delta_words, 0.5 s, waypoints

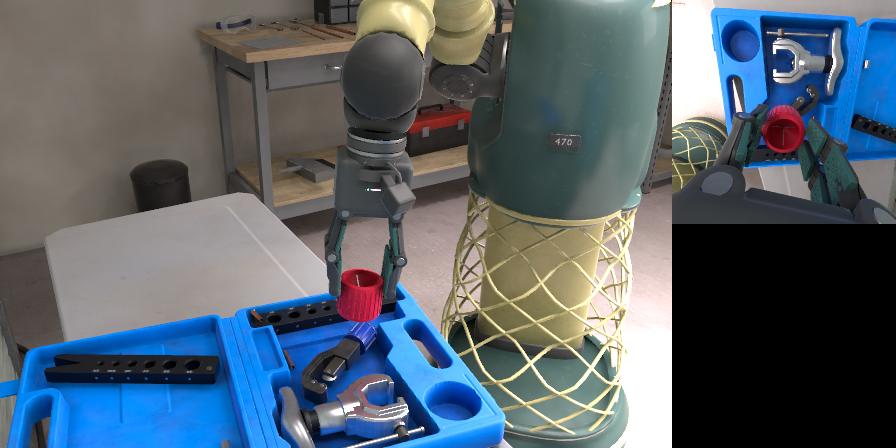R 24 376 630, -9 100 -3, -100 -9 -3, 51. Camera 518, -1 44 90, 100 2 0

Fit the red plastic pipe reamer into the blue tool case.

R right 98 down 21 near 69 tipnear 3 tipleft 8 close 10
